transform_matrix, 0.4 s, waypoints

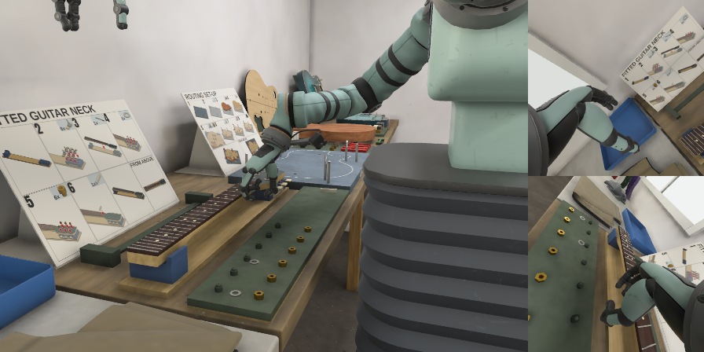R 377 -44 65, 0 0 -100, 55 83 0, 15, tips 14 20 91, 14 59 92, 6 36 62. L 501 255 389, 0 0 -100, -100 0 0, 70, tips 12 2 105, 18 -80 105, 3 -81 105. Base. Camera 77 774 329, 32 -92 -24, -94 -33 0
right matrix: -0.834 0.552 0.003 0.377 0.552 0.834 0.004 -0.044 0.000 0.005 -1.000 0.065; gripper: 0.015; thumb: 0.014 0.020 0.091; index: 0.014 0.059 0.092; middle: 0.006 0.036 0.062
left matrix: -0.002 -1.000 0.004 0.501 -1.000 0.002 -0.001 0.255 0.001 -0.004 -1.000 0.389; gripper: 0.070; thumb: 0.012 0.002 0.105; index: 0.018 -0.080 0.105; middle: 0.003 -0.081 0.105
base: 0.000 0.000 0.000

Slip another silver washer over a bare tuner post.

right matrix: -0.846 0.533 0.000 0.332 0.533 0.846 -0.002 0.107 -0.001 -0.001 -1.000 0.032; middle: 0.006 0.037 0.062
left matrix: -0.003 -1.000 0.004 0.501 -1.000 0.003 -0.002 0.256 0.002 -0.004 -1.000 0.389; index: 0.017 -0.080 0.105
